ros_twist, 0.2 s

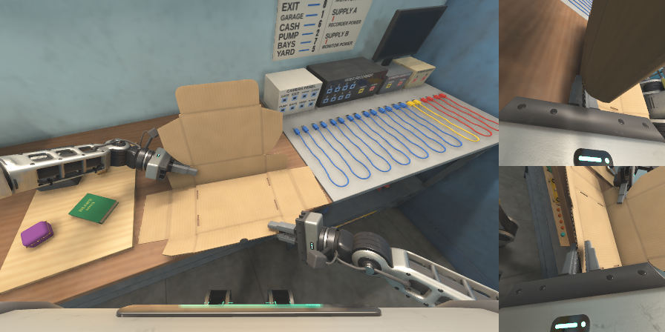R 262 -65 38, 37 80 -47, 64 14 75, 12. L 441 180 55, 2 -90 -43, -91 -19 36, 2. Base. Head 0 52. Camera 115 0 496, 62 0 -79, 0 -100 0

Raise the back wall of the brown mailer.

right_twist: {linear: {x: 0.024, y: 0.004, z: 0.028}, angular: {x: -0.13, y: 0.63, z: 0.01}}
right_gripper: {position: 0.029}
left_twist: {linear: {x: -0.029, y: -0.008, z: 0.005}, angular: {x: 0.09, y: -0.48, z: 0.02}}
left_gripper: {position: 0.000}
cmd_vel: {linear: {x: 0.000, y: 0.000}, angular: {z: 0.00}}
head: {pan: 0.00, tilt: 0.00}
